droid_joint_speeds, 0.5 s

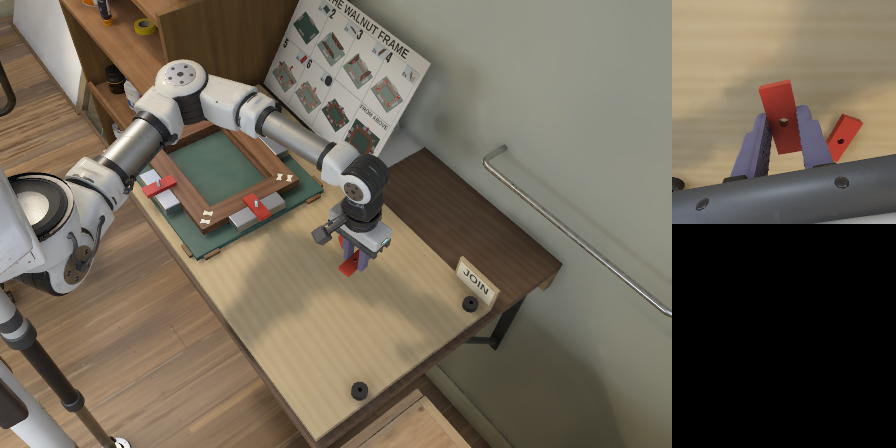R joints -34 98 92 104 83 86 -83, 712 -159 83, 0 -1 -100, -22 98 -1, 25. Torso joints 688. Base. Camera 260 -658 1028, 39 49 -78, 82 -58 5

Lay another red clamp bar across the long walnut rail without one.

[-0.54, 0.04, -0.11, 0.04, -0.07, 0.09, 0.59, 0.85, -0.001, 0.000, 0.000, 0.000]
